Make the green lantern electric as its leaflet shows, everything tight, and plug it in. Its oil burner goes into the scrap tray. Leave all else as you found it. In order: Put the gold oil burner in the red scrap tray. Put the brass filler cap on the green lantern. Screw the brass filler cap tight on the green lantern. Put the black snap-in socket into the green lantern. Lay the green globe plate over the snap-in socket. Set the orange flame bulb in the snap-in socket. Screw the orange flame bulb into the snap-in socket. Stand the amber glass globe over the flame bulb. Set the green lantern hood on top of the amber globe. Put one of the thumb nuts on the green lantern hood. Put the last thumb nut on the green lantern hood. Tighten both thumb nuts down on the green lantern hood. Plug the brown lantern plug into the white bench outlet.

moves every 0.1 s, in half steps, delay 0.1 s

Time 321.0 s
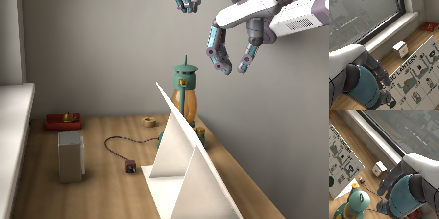C517 R519529632506600493427500431010t521542654i534573655m509573654e596551708 L539547496502599517599500485010t521457653i533427655m509427654e637494392

Rt499468503i497535504m498480470
Rt500455500i490547498m499481450
Rt502462497i491537495m500492452
Rt501474495i493520494m502500473
Ri496510497
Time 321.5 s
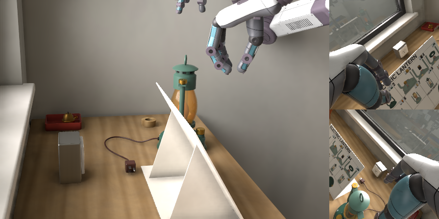C517 R519529633506600493427500431066t521499655i525620656m507552604e597551708 L539546496502599517599500485010t521457653i533427655m509427654e637494392

Rm501501496
hold
hold
B507501505
B521503515
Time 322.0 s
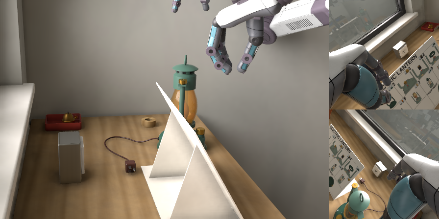C517 R519529633506600493427500431085t521486652i522629653m509554593e597551708 L539546496502599517599500485010t521457653i533427655m509427654e637494392

B537505527
B550508536
B558509542
B561510544
B557509542
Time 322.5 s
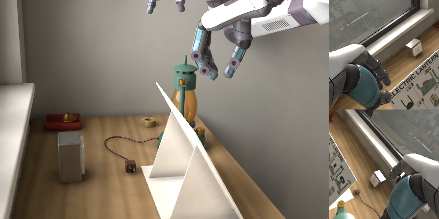C517 R494529612506600494434499425085t521486652i522629653m509554593e565551695 L528546478501599517600500494010t521457653i533427655m509427654e635494384

B548508535
B535505526
B519503514
hold
hold
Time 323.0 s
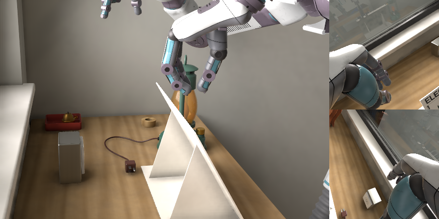C517 R467530584508600495443500418085t521486652i522629653m509554593e529551675 L516547454499598517600500505010t521457653i533427655m509427654e634494374

hold
hold
hold
hold
hold
